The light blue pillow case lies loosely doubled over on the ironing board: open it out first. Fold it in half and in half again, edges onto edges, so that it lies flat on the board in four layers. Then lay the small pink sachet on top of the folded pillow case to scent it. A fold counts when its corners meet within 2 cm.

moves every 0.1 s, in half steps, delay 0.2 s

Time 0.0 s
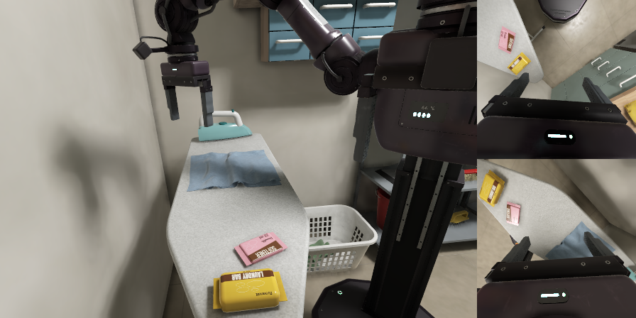C523 R469534386500600500423500564110e525456438 L545529304500600500577500436110e622457310

R504498501 L504498501
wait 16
R508510510500506500487
R513524521500512500475
R521544537500520500500
R527562550500528500462e501524552
R532572559500532500500e505528558
R535574560501534502472e506532557 L504500501
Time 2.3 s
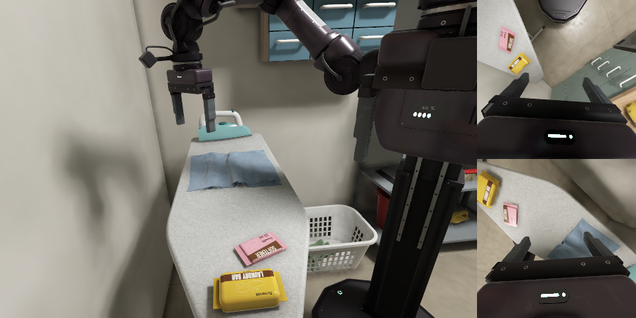C523 R471539390500600500429500570102e524460444 L545529304500600500577500436110e622457310

R534576558501536502500e506538555
R534576558500536500489e507540552
R534576558500534500500e510538547
R532576559500534500496e511530540
R531574555500532500500e512522530
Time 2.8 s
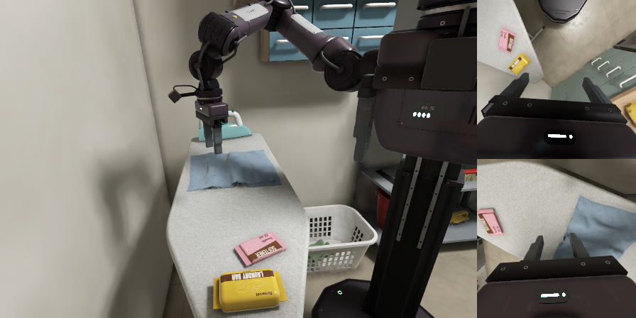C523 R480560406500600500456500590049e527469461 L545529304500600500577500436110e622457310

R529574549500528500497
R526568540500524500500
R523560532500520500500
R516546524502514499500
R511530515500510500500
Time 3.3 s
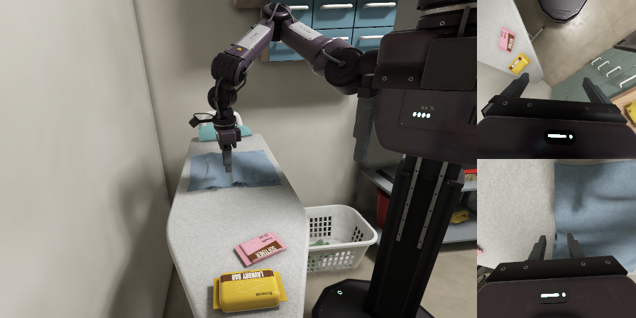C523 R487581420500600499483501599042e531475469 L545529304500600500577500436110e622457310

R506512506
hold
hold
R503498501
hold
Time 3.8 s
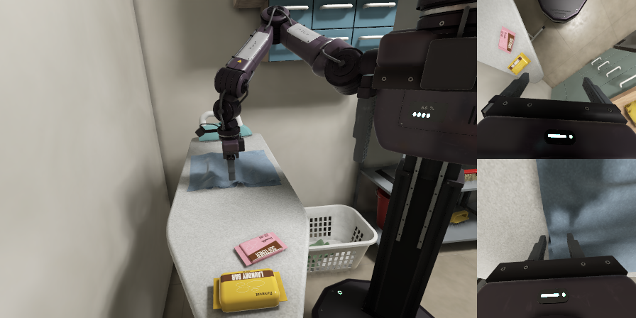C523 R489589423500600499491501600042e530477470 L545529304500600500577500436110e622457310

R503502501
R502506499
R503510497
R503510497
R504508499
R504508499
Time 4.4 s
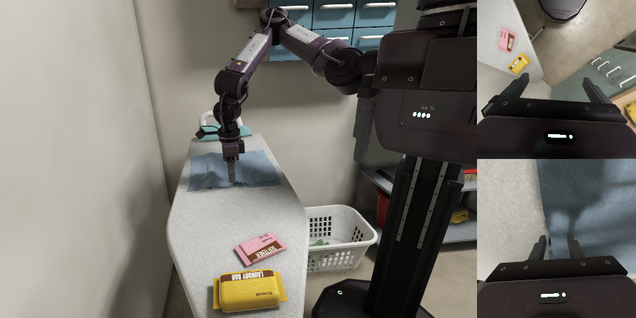C523 R489591423500600499491501600042e529478470 L545529304500600500577500436110e622457310

R504506499
R503504501
R503504501
R502504499
R502504499
